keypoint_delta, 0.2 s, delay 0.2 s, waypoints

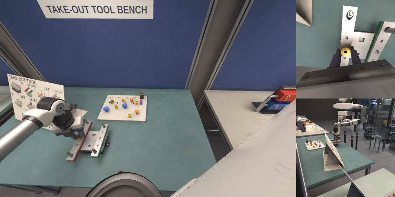R -351 531 271, 0 100 0, 96 0 29, 28. Base. Camera 627, 0 70 72, 100 0 0

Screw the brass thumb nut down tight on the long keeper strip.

R500499500504500479499500522 B500500500
